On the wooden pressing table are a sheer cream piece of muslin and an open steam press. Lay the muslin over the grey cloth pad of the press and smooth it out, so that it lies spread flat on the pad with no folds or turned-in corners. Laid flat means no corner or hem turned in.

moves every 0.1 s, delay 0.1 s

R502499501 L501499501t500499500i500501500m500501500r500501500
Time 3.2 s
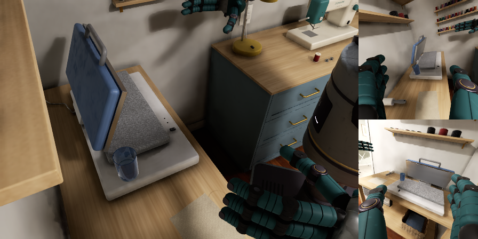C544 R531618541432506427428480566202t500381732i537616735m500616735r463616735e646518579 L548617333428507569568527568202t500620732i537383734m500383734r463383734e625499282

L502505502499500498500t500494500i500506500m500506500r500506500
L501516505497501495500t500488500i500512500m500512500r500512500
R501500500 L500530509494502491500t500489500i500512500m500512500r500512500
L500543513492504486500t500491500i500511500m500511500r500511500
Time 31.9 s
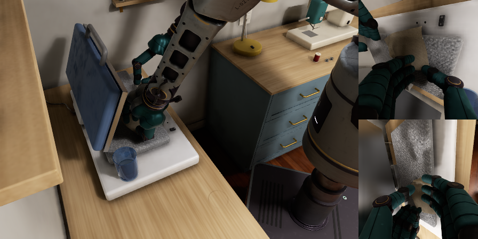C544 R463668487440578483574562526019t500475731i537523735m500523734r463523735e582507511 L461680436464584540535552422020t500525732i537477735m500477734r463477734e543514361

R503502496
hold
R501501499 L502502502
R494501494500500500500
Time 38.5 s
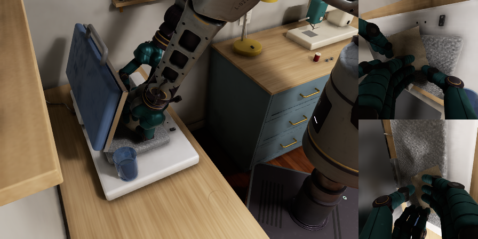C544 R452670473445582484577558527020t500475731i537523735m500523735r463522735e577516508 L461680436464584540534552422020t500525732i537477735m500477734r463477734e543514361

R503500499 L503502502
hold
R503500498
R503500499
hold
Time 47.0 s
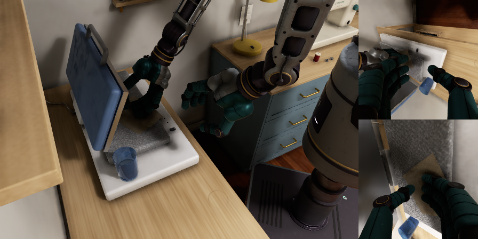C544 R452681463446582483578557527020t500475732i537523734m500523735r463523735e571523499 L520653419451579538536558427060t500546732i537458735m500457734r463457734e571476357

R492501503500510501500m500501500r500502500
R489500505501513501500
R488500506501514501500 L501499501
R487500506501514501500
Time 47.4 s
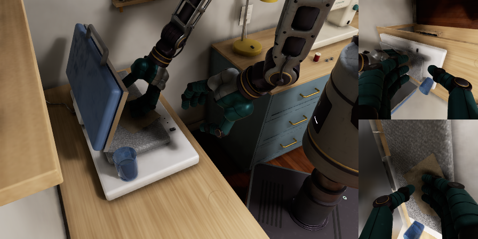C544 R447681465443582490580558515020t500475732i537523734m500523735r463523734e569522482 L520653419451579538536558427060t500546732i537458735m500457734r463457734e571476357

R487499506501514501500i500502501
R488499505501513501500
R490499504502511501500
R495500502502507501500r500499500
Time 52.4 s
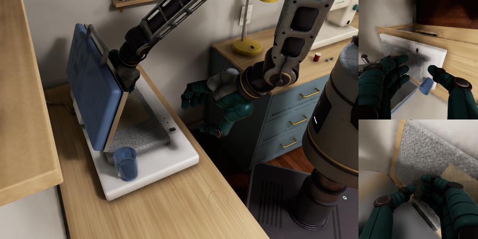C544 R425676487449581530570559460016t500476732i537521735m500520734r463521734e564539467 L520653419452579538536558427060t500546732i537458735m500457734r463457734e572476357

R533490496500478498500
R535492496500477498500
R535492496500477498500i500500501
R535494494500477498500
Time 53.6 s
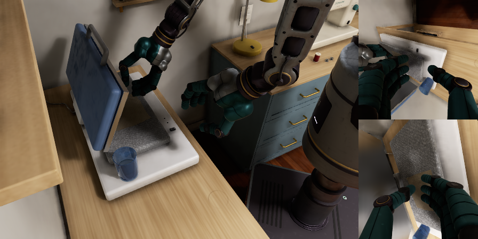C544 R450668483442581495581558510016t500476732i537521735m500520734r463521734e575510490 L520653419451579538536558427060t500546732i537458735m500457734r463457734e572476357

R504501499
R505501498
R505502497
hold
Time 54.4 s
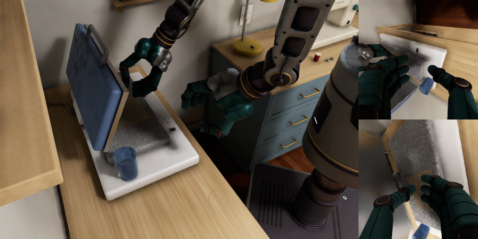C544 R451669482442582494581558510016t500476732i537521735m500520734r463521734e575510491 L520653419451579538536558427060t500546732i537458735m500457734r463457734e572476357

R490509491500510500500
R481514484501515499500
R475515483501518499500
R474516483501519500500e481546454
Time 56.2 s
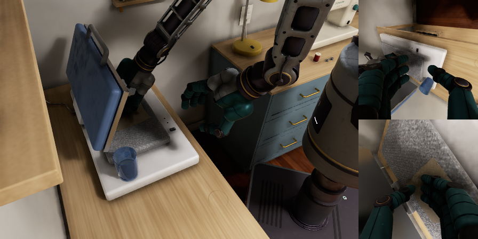C544 R435682473445583514580556481016t500476732i537520734m500520735r463520734e566530465 L520653419451579538536558427060t500546732i537458735m500457734r463457734e572476357

R509500504r500502501
R509500504
R507501502
Rm500502500
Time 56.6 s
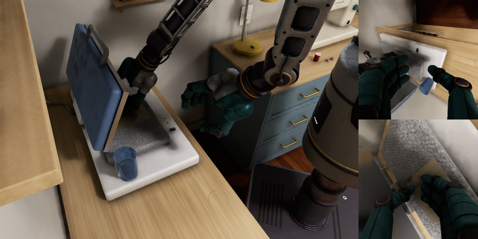C544 R438681475445582514580557481016t500476732i537521735m500521735r463521735e567528464 L520652419451579538536558427060t500546732i537458735m500457734r463457734e572476357

R503501500
hold
R503499500
R502493501
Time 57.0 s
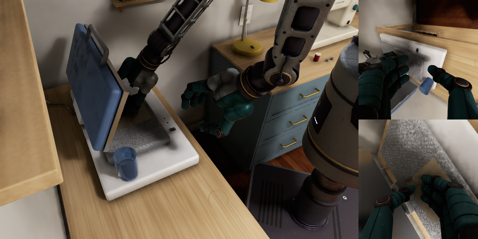C544 R438681475445582514580557481017t500476732i537521735m500521734r463520735e567528464 L520652419451579538536558427060t500546732i537458735m500457734r463457734e572476357

R499486503500501500500r500502500
R490487509501505501500i500499500m500499500r500500499
R483494514501508501500 L502499502
R479502516501509501500r500499500
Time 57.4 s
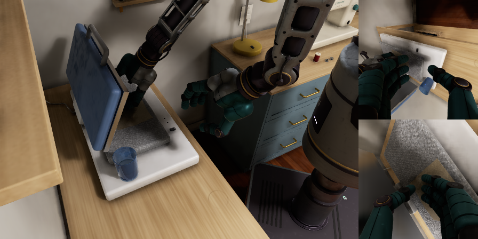C544 R435677477446582517579557478017t500476732i537522735m500522735r463521734e566529466 L520652419451579538536558427060t500546732i537458735m500457734r463457734e572476357

R478503520501508501500
R482502515501507502500
R488500511501505502500
R495498505
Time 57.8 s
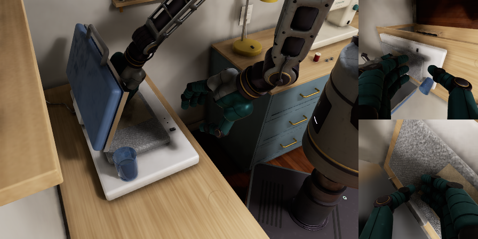C544 R427679484448582524577557470017t500476732i537521735m500521734r463521735e564538470 L520653419451579538536558427060t500546732i537458735m500457734r463457734e572476357

hold
hold
hold
R502499500500500501500
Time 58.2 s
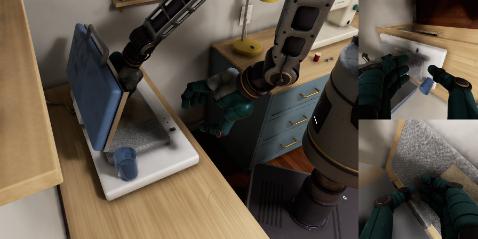C544 R425679485448581525575558469016t500476732i537521735m500521734r463521735e564540470 L520652419451579538536558427060t500546732i537458735m500457734r463457734e572476357

R502499500
R499500501
R495503502500501500500
R493506503500502500500
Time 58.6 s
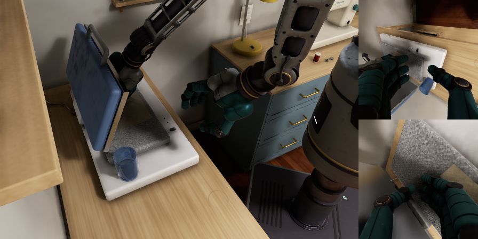C544 R424679485447581525575558469016t500476732i537521735m500521734r463521735e563540470 L520653419451579538536558427060t500546732i537458735m500457734r463457734e572476357

R493506503500502501500
R495504502500502501500
R500503501
R502502500
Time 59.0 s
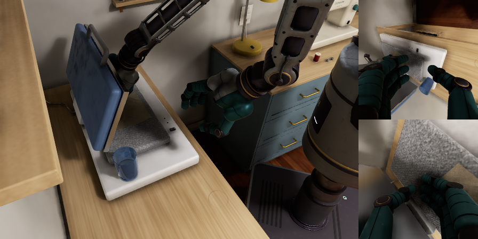C544 R421682487449582527574558466016t500476732i537521735m500520734r463519734e562548472 L520653419451579538536558427060t500546732i537458735m500457734r463457734e572476357

Rr500503501
hold
Ri500501500r500504501
hold
R503502500m500502501r500505502
Ri500501500
Rr500506502
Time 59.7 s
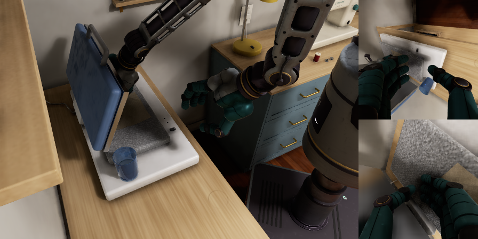C544 R421682487449581527574558466015t500476732i537520734m500520734r463519734e562548472 L520653419451579538536558427060t500546732i537458735m500457734r463457734e572476357

hold
Rm500503501r500507502
Ri500502500
Rr500507503
Rr500507503
Rr500508503
hold
Rm500503502
Ri500500501r500508503
Rr500509503
Rm500503501
R505498500
R509490502501499500500i500499500
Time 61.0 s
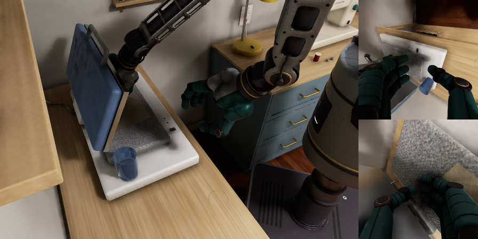C544 R421681487449582527574558466017t500476732i537521735m500521735r463521735e562547472 L520653419451579538536558427060t500546732i537458735m500457734r463457734e572476357

R516483502501495501500
R526481499501488501500m500499499r500503501
R535483496500482500500m500498499r500495499
R540487494500479499500r500494498
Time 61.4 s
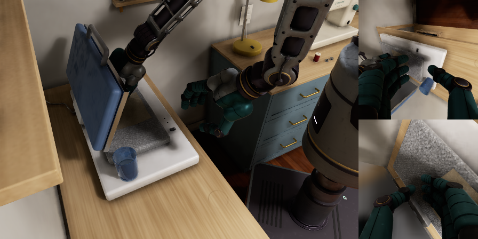C544 R428676487444580521576559475018t500476732i537521735m500522735r463528737e565535471 L520653419451579538536558427060t500546732i537458735m500457734r463457734e572476357

R541489493500478498500r500494498
R542491491500477498500
R539493491500479498500
R533498490499483498500
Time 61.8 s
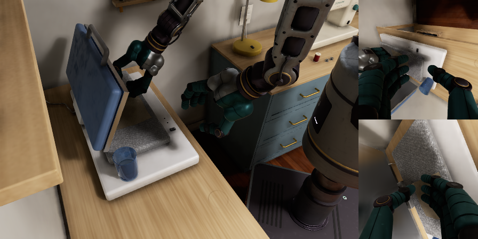C544 R444669485440580503580560500017t500476732i537520735m500521735r463521735e571516474 L520653419451579538536558427060t500546732i537458735m500457734r463457734e572476357

R524501492499489498500
R516504497
R510506495499498498500
hold
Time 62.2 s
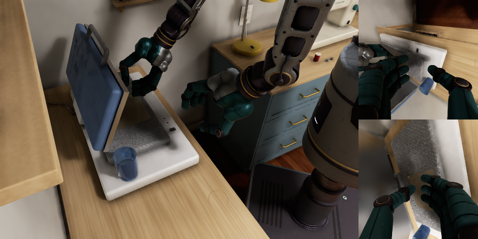C544 R451668483441581495580559510017t500476732i537520735m500521735r463521735e574510484 L520653419451579538536558427060t500546732i537458735m500457734r463457734e572476357

R505503498 L502499501
hold
hold
R505502499
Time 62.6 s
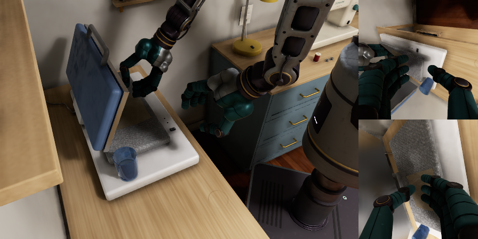C544 R451669483442581495580559510017t500476732i537520735m500521735r463521735e574510486 L520653419451579538536558427060t500546732i537458735m500457734r463457734e572476357

hold
hold
hold
R511496505500499500500t500499500i500502500m500501500r500501500
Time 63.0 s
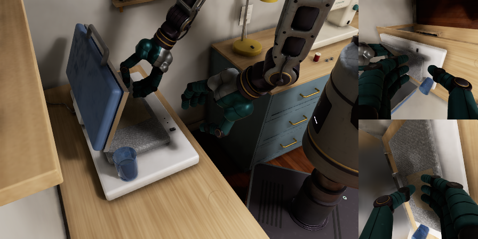C544 R451669483442581495580558510017t500476732i537520735m500521735r463521735e574510486 L520653419451579538536558427060t500546732i537458735m500457734r463457734e572476357

R520491512500497501500t500493500i500507500m500506500r500507500
R529486520500496502500t500488500i500513500m500512500r500512500
R537484523499495501500t500483500i500516500m500516500r500516500e511486523
R541482526499495501500t500482500i500518500m500518500r500517500e515483532
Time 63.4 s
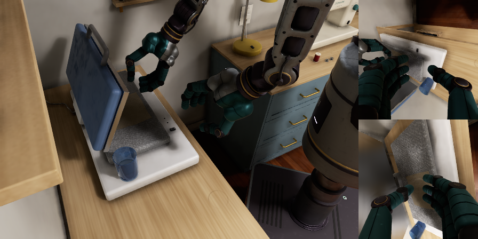C544 R461663490440580492578561514038t500466732i537532735m500532735r463532735e579502487 L520653419451579538536558427060t500546732i537458735m500457734r463457734e572476357

R542481530499495501500t500481500i500518500m500518500r500518500
R543482527499494501500t500481500i500518500m500518500r500518500
R541481527499494501500t500481500i500518500m500518500r500518500
R540481525499495500500t500485500i500514500m500514500r500514500
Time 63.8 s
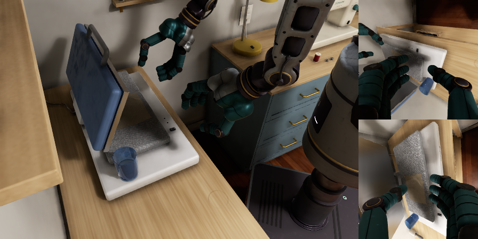C544 R475655501438578488575563518077t500447732i537552735m500551735r463552735e586493494 L520653419451579538536558427060t500546732i537458735m500457734r463457734e571476357

R538482523499495500500
R530486518499495500500
R521491513
R511496506
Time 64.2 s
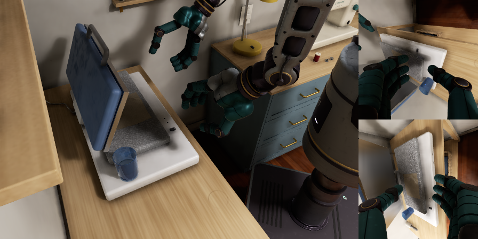C544 R488648510438577484573564523099t500435732i537562735m500562735r463562735e597484506 L520652419451579538536558427060t500546732i537458735m500457734r463457734e571476357

R505499502499499499500
hold
hold
hold
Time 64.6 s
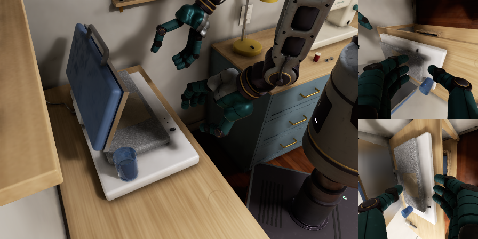C544 R489648511438577483573564523099t500435732i537562735m500562735r463562735e598484508 L520653419451579538536558427060t500546732i537458735m500457734r463457734e571476357

hold
R502499501
R501498501
hold
hold
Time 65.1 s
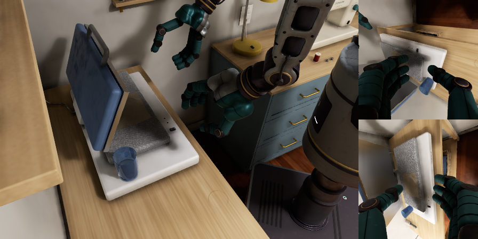C544 R489647511438577483574564523099t500435732i537562735m500562735r463562735e598484508 L520653419451579538536558427060t500546732i537458735m500457734r463457734e571476357

hold
hold
hold
hold
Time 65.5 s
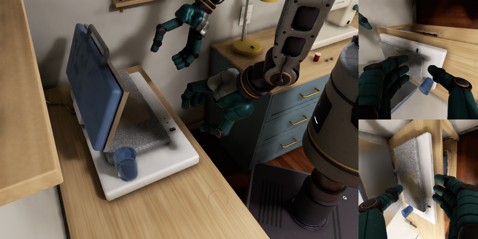C544 R489647511439577483574564523099t500435732i537562735m500562735r463562735e598484508 L520653419451579538536558427060t500546732i537458735m500457734r463457734e571476357

hold
hold
hold
hold
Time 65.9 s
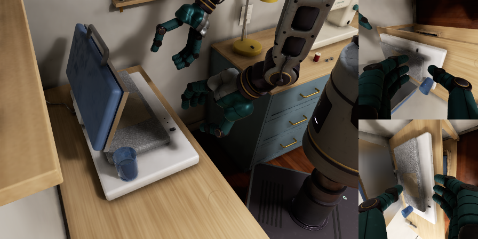C544 R489647511439577483574564523099t500435732i537562735m500562735r463562735e598484508 L520653419451579538536558427060t500546732i537458735m500457734r463457734e571476357

done
